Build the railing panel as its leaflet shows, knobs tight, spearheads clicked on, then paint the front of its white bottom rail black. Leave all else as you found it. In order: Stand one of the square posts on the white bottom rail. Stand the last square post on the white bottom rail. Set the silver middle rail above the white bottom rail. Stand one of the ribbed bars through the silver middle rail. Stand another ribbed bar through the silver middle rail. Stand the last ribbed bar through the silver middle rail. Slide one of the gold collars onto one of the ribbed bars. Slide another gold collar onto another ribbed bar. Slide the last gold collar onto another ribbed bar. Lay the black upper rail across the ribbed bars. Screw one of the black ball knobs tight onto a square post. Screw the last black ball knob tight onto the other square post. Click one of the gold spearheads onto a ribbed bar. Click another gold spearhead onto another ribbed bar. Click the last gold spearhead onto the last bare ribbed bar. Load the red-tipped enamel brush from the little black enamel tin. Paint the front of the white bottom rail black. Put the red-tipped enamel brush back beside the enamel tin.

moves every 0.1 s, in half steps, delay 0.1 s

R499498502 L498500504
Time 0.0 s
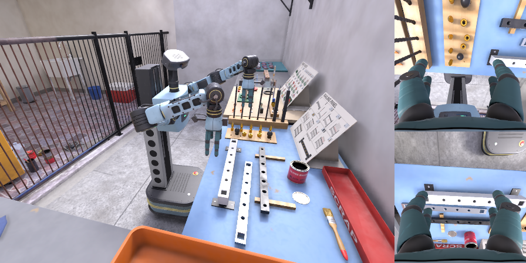C529 R515608422499600500521500598112t519434631i519566631m481566631r481434631e443579428 L571596520500600500479500402112t519566631i519434631m481434631r481566631e533574578

R499496502 L498496504
R498488504e502490501 L498490504e499490497
R496476503e500478500 L496478503e499478497
R496464503e500466500 L496464503e501466498
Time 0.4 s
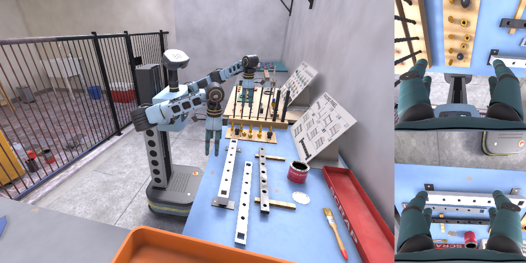C529 R515607422499600500521500598112t519434631i519566631m481566631r481434631e443579428 L571595520500600500479500402112t519566631i519434631m481434631r481566631e533574578

R496452503e500452500 L496452503e499454497
R499440502e502442501 L498440504e495444493
R499428502e503432504 L498430504e489436486
R499430502e503434504 L498430504e490438489
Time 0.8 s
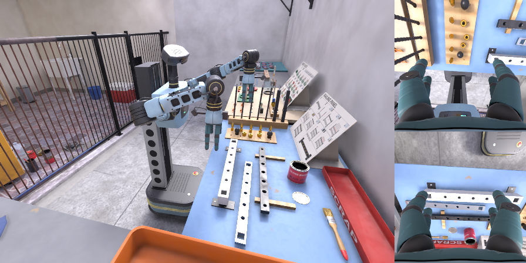C529 R515600422499600500521500598112t519434631i519566631m481566631r481434631e443572428 L571588520500600500479500402112t519566631i519434631m481434631r481566631e533567578

R498434504e502436501 L496434503e494440490
R498438504e502440501 L497440501e498442495
R498440504e500440500 L499440502e499442497
R499436502e502436501 L498438504e497438496
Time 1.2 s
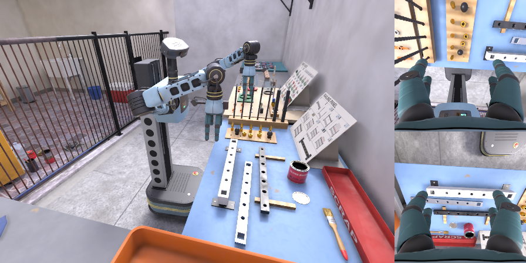C529 R515589422499600500521500598112t519434631i519566631m481566631r481434631e443562429 L570578520500600500479500402112t519566631i519434631m481434631r481566631e532558577

R497438501e502438501 L498438504e499440497
R497436501e502438501 L498438504e499440497
R496438503e500438500 L498438504e499440497
R498438504e502438501 L498438504e499438497
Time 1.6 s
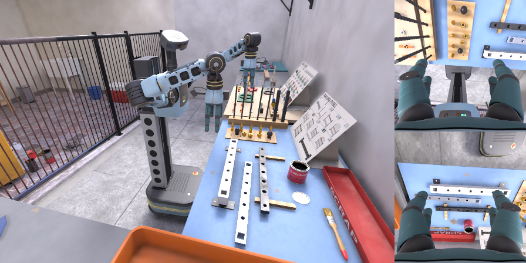C529 R515581422499600500521500598112t519434631i519566631m481566631r481434631e443553429 L571569520500600500479500402112t519566631i519434631m481434631r481566631e532548577

R498438504e502438501 L496438503e499438497
R498438504e503438499 L496440503e499440497
R498436504e502438501 L496438503e497440496
R496438503e502440501 L498440504e499440497
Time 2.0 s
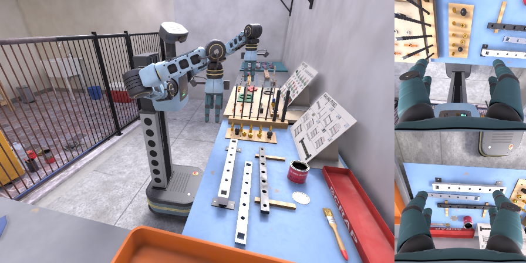C529 R515572422499600500521500598112t519434631i519566631m481566631r481434631e443543429 L570560520500600500479500402112t519566631i519434631m481434631r481566631e532538577

R497438501e502440501 L498440504e499440497
R497438501e502440501 L498438504e499440497
R499438502e502438501 L496438503e499440497
R498438504e502438501 L496438505e499440497
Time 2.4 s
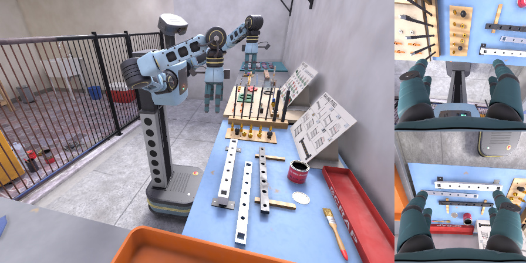C529 R515561422499600500521500598112t519434631i519566631m481566631r481434631e443534429 L571549520500600500479500402112t519566631i519434631m481434631r481566631e532529577

R498442504e500442500 L496444505e500444500
R498450504e501450498 L497452505e505448504
R498464504e499462497 L498464504e506460505
R498478504
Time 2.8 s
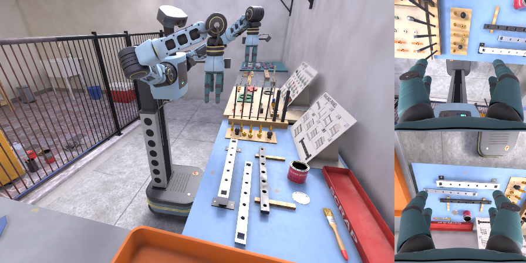C529 R515552422499600500521500598112t519434631i519566631m481566631r481434631e443525429 L571541520500600500479500402112t519566631i519434631m481434631r481566631e533520578

hold
hold
hold
R496496503
B505498494
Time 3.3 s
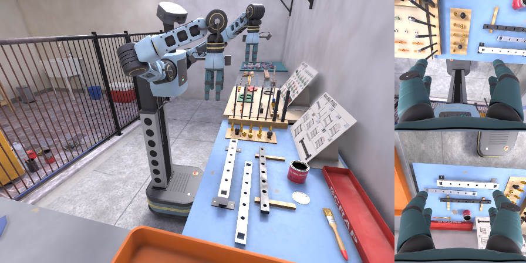C529 R515551422499600500521500598112t519434631i519566631m481566631r481434631e443522428 L571539520500600500479500402112t519566631i519434631m481434631r481566631e533517578

B516494481
B529489465
B539485452
B545482444
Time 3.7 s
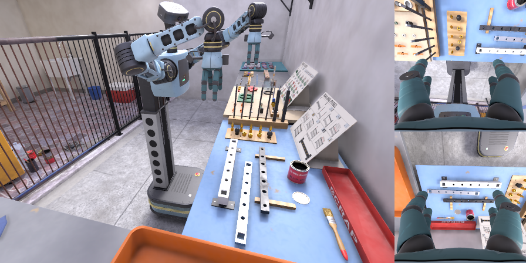C529 R512550416500600500526500597112t519434631i519566631m481566631r481434631e442522425 L573538511500600500474500403112t519566631i519434631m481434631r481566631e540517570

B547481442
B544483445
R492494507 B537486454
L492494512 B527490467
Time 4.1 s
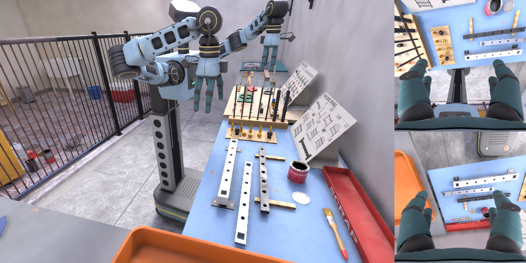C529 R507551394499600501541500591112t519434631i519566631m481566631r481434631e438522416 L583540478500600501459501409112t519566631i519434631m481434631r481566631e558517544

B514495483
hold
hold
hold
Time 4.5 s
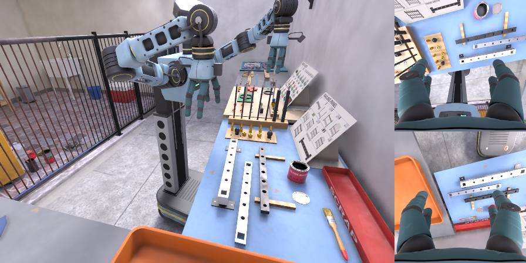C529 R504551387499600501547500588112t519434631i519566631m481566631r481434631e436522413 L584539466500600501453501412112t519566631i519434631m481434631r481566631e564517533

hold
hold
hold
hold
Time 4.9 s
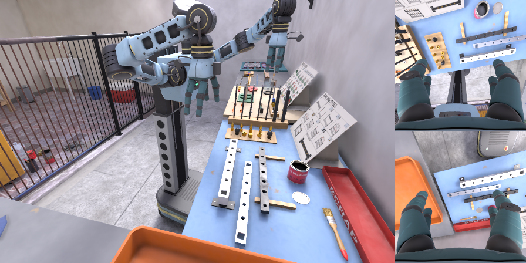C529 R503551388499600501547500588112t519434631i519566631m481566631r481434631e436522413 L584539467500600500453500411112t519566631i519434631m481434631r481566631e564517533

hold
L508498520t500498501i500503501m500503501r500497501
L522500533500498500500t500490503i500515504m500515504r500485504e522496528
L542500556500496500500t500495500i500505500m500505500r500495500e536488555
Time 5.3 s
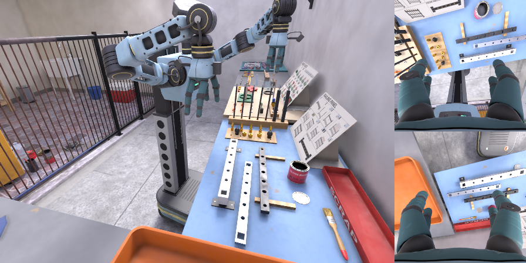C529 R503550388499600500547500588112t519434631i519566631m481566631r481434631e436522413 L584539467500600500453500412112t519566631i519434631m481434631r481566631e564517533

L559500577500494500500t500492499i500508499m500508499r500492499e542478575
L573500597500494500500t500497500i500507501m500507501r500493501e541472591
L582500610500492500500t500484502i500526502m500526502r500474502e537472598
L588500617499492502500t500496499i500505499m500505499r500495499e534480596
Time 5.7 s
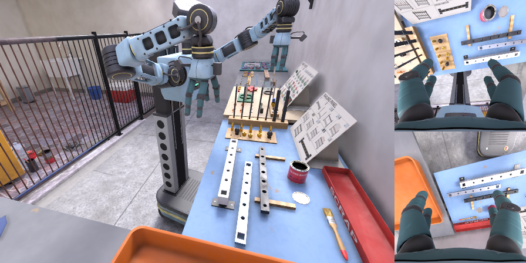C529 R503551388499600501547500588112t519434631i519566631m481566631r481434631e436522413 L592539476500600500455501410095t519557632i519445632m481445632r481555632e571514544

L590500618499492502500t500501499i500498499m500498499r500502499
L592500619500492500500t500490499i500514498m500514498r500486498
L592500619500492500500t500493499i500504498m500504498r500496498
L592504619500492500500t500492499i500505498m500505498r500495498
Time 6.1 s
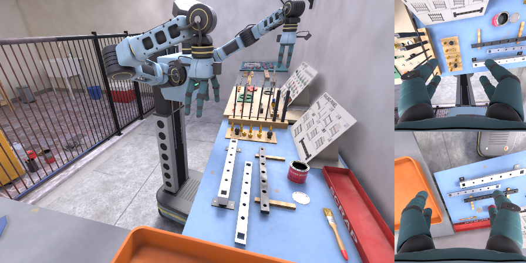C529 R503551388500600501547500588112t519434631i519566631m481566631r481434631e436522413 L606539494500600500459500409079t519550632i519455633m481455633r481545633e576512559

L590510618500492500500t500491499i500502498m500502498r500498498
L589522616500492500500t500490499i500504499m500504499r500496499
L587532615501490498500t500490500i500505500m500505500r500495500
L585548609503490499500t500495500i500505500m500505500r500495500
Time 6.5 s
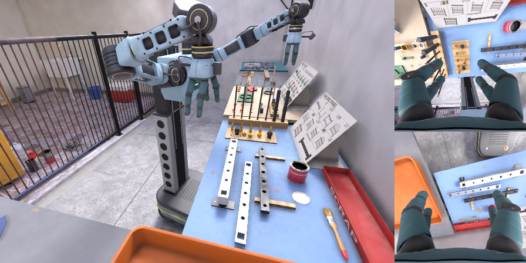C529 R503551388500600501547500588112t519434631i519566631m481566631r481434631e436522413 L621540512500600499463499407058t519536631i519462631m481462631r481538631e579514570

L582560606503492499500t500495500i500505500m500505500r500495500
L576576601501492498500i500505500m500505500r500495500
L572586594501492498500t500495500i500505500m500505500r500495500
L568594590501492498500i500505500m500505500r500495500
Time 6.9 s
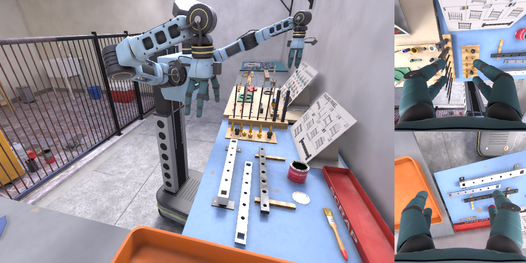C529 R503551388500600501547500588112t519434631i519566631m481566631r481434631e436522413 L634549528499600500468499405046t519530631i519468631m481468631r481532631e582519579

L564598584500492500500t500497500i500505500m500505500r500495500
L554598572t500497499i500505499m500505499r500495499
L540594555501494498500t500487497i500519495m500519495r500481495e506534525
L525580536t500496500i500507499m500507499r500493499
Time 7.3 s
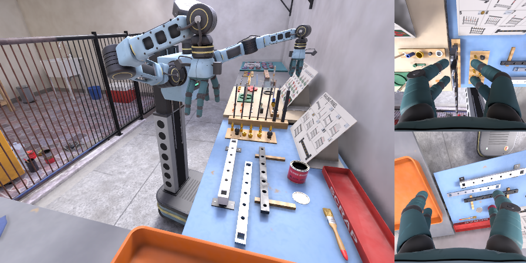C529 R503551388500600501547500588112t519434631i519566631m481566631r481434631e436522413 L644564541499600500472499404036t519525631i519473631m481473631r481527631e584527585

L511562519t500503501i500498501m500498501r500502501
L503540508
L500520504498500499500
L498508504
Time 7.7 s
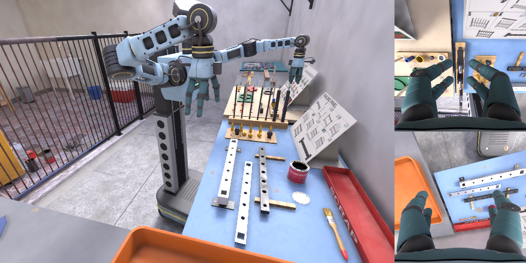C529 R503550388499600500547500588112t519434631i519566631m481566631r481434631e436522413 L648575545500600500473500404029t519524631i519478631m481478631r481522631e585530588

hold
hold
hold
hold
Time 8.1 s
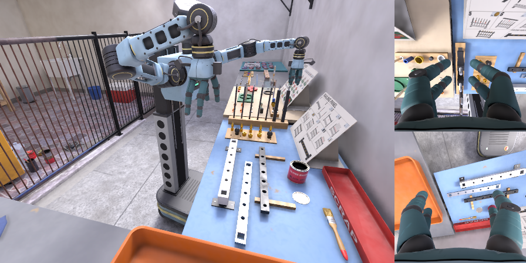C529 R503551388499600500547500588112t519434631i519566631m481566631r481434631e436522413 L648576545500600499473499404033t519525631i519475631m481475631r481525631e585531589

hold
hold
L496498503
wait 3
L497510501
L497526501
L497546501
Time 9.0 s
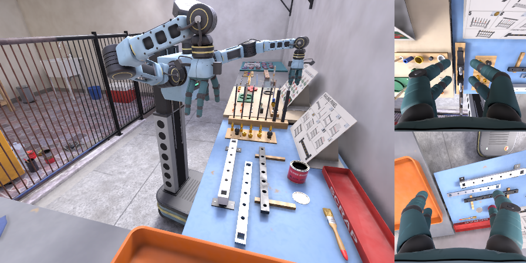C529 R503551388499600500547500588112t519434631i519566631m481566631r481434631e436522413 L647576545500600499473499404033t519525631i519475631m481475631r481525631e584531589

L499560502502500501500
L499562502
L499560502
L497550501
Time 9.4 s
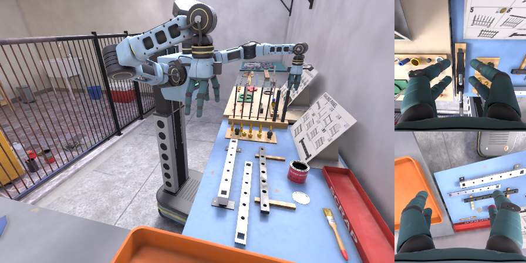C529 R503551388499600500547500588112t519434631i519566631m481566631r481434631e436522413 L647585545500600500473500404033t519525631i519475631m481475631r481525631e585534590

L497540501
L497526501
hold
hold
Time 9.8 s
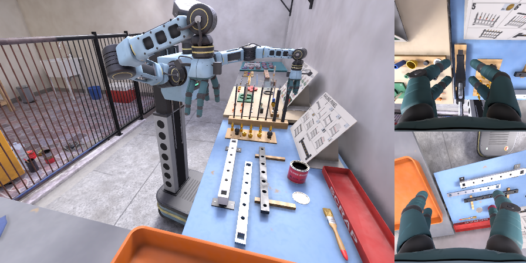C529 R503550388499600500547500588112t519434631i519566631m481566631r481434631e436522413 L647592545500600500473500404033t519525631i519475631m481475631r481525631e585536590

Lt500494500i500506500m500506500r500494500
Lt500495500i500504500m500504500r500496500
Lt500491498i500514496m500514496r500486496
Lt500496500i500504500m500504500r500496500
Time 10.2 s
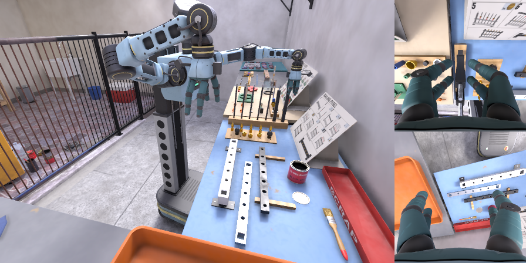C529 R503551388499600500547500588112t519434631i519566631m481566631r481434631e436522413 L647592545500600500473500404025t519520631i519479631m481479631r481521631e585537590

Lt500496501i500504501m500504501r500496501
Lt500498501i500501502m500497501r500503501
Lt500497499i500504499m500505499r500495499
Lt500486493i500522489m500524489r500476489
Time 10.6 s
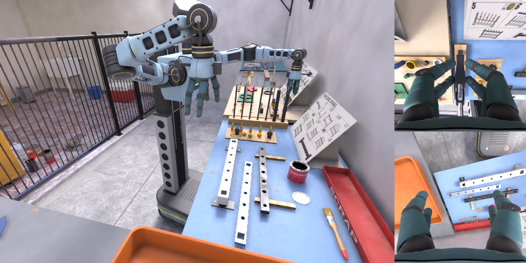C529 R503551388499600500547500588112t519434631i519566631m481566631r481434631e436522413 L647592545500600500473500404014t519515631i519485631m481482631r481518631e585537590

Lt500474485i500537475m500539475r500460475
Lt500475485i500535473m500542470r500458470
Lt500482490i500526481m500539473r500461473
Lt500483491i500524483m500538475r500463475
Lt500484492i500523485m500536477r500464477
Lt500485492i500522485m500535478r500465478
Lt500486493i500521487m500533480r500467480
Lt500488494i500519488m500531482r500469482
L497496501t500489495i500517490m500530484r500470484
L499482502t500490495i500516491m500528485r500472485
